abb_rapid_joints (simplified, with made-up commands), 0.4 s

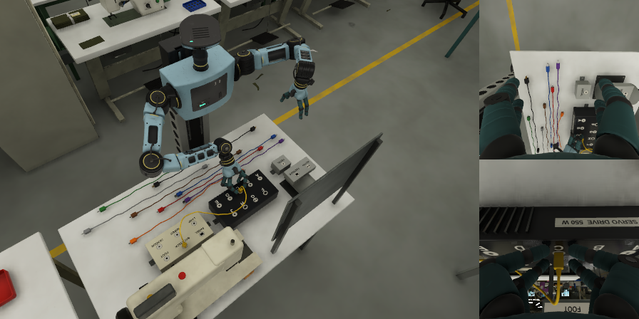R joints 72 42 -92 122 36 -82 -5, 484 -102 82, 58 0 -82, 0 100 0, 21, tips 19 -19 109, 19 19 109, -19 23 130, -19 -23 130. L joints 105 77 -81 121 -74 109 46, 372 310 276, 0 0 -100, 100 0 0, 112, tips 19 66 131, 19 -66 131, -19 -66 131, -19 66 131. Torso joints 675. Base. Camera 969 -558 1306, -41 38 -83, 61 79 6
T_ROB_R: MoveAbsJ [72.2,41.7,-91.6,122.2,36.1,-81.8,-4.6], v10, fine, tool0;
T_ROB_R: g_MoveTo 21.4;
T_ROB_R: Set_thumb [18.6,-18.7,108.8];
T_ROB_R: Set_index [18.6,18.9,109.3];
T_ROB_R: Set_middle [-18.6,22.5,129.8];
T_ROB_R: Set_ring [-18.6,-23.3,130.4];
T_ROB_L: MoveAbsJ [105.5,77.2,-80.7,120.7,-73.8,108.9,46.4], v10, fine, tool0;
T_ROB_L: g_MoveTo 111.7;
T_ROB_L: Set_thumb [18.6,66.1,131.0];
T_ROB_L: Set_index [18.6,-66.1,131.0];
T_ROB_L: Set_middle [-18.6,-66.1,131.0];
T_ROB_L: Set_ring [-18.6,66.1,131.0];
Set_torso [675.0];
Set_base [0.0,0.0,0.0];

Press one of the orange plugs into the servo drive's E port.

T_ROB_R: MoveAbsJ [72.4,42.4,-91.3,126.3,36.4,-84.8,-2.9], v50, fine, tool0;
T_ROB_R: g_MoveTo 21.5;
T_ROB_R: Set_thumb [18.6,-18.8,108.8];
T_ROB_R: Set_index [18.6,18.9,109.4];
T_ROB_R: Set_middle [-18.6,22.3,131.0];
T_ROB_R: Set_ring [-18.6,-23.3,130.1];
T_ROB_L: MoveAbsJ [105.5,77.2,-80.7,120.7,-73.8,108.9,46.5], v10, fine, tool0;
Set_base [0.2,0.1,0.0];
